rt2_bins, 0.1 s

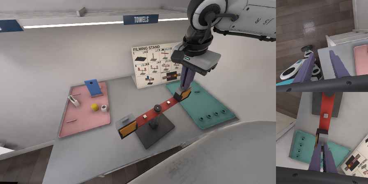R 334 -348 1098, 3 -27 -96, 99 12 0, 7. L 300 340 1057, 0 0 -100, 98 -19 0, 45. Base. Head -25 45. Camera 144 -34 1361, 64 -30 -71, -42 -91 0

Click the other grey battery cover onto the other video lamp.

0 128 128 128 128 128 128 215 128 128 128 128 128 128 164 128 128 128 128 128
